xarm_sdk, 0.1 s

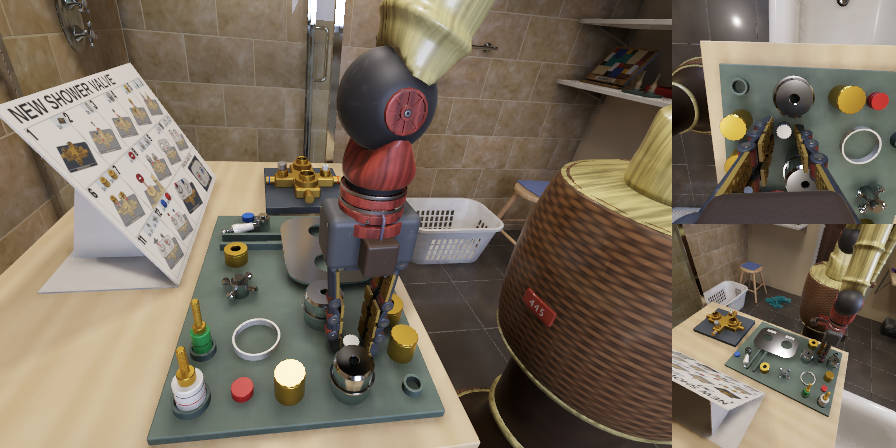R 521 33 42, 0 0 -100, 100 0 0, 30. Camera 631 310 372, -23 -83 -51, -97 22 8
arm.set_servo_cartesian([521.5, 33.2, 41.7, -179.9, -0.2, 90.2])
arm.set_gripper_position(193)

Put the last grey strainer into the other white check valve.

arm.set_servo_cartesian([521.5, 33.2, 41.8, -180.0, -0.2, 90.2])
arm.set_gripper_position(97)
